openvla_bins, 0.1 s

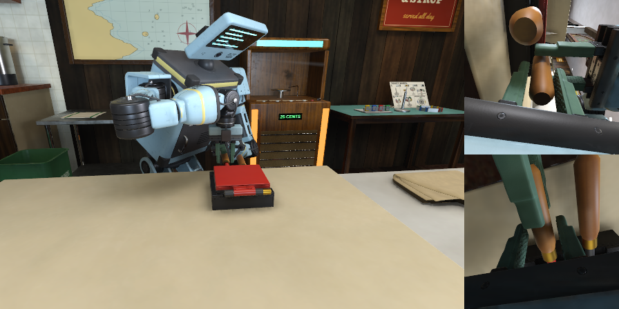R -25 17 920, -1 95 31, 99 -2 10, 38. L -27 9 949, 12 31 -94, -18 -93 -33, 32. Base. Camera 373, 0 -95 -32

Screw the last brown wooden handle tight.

128 128 128 128 128 128 87 128 128 128 128 128 128 68 128 128 128
